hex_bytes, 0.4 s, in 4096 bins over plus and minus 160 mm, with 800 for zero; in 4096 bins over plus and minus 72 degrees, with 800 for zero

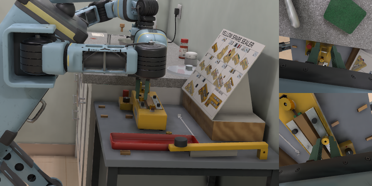R 47 450 1675, 0 100 0, -99 0 14, 20. L 43 349 1910, 0 100 0, 100 0 9, 30. Base. Camera 536, 2 25 97, 100 -9 0

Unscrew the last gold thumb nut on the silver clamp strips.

8008008008008019ADAF4800800800800800800B9D800800800
